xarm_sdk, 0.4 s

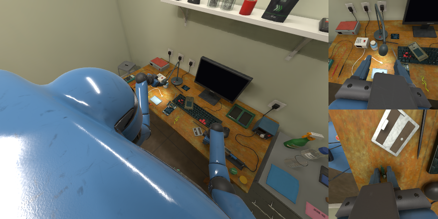R 518 35 12, 0 0 -100, 99 11 0, 22. L 533 567 277, 76 15 -63, 0 -97 -24, 66. Camera 81 52 851, 41 41 -81, 71 -70 0
right.set_servo_cartesian([517.8, 35.5, 12.0, 180.0, 0.1, 96.2])
right.set_gripper_position(200)
left.set_servo_cartesian([532.6, 567.2, 277.3, -159.5, -47.9, -15.6])
left.set_gripper_position(597)

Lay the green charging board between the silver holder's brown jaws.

right.set_servo_cartesian([517.9, 35.6, 10.7, 179.9, 0.2, 96.1])
right.set_gripper_position(73)
left.set_servo_cartesian([533.1, 567.3, 277.2, -159.5, -47.9, -15.6])
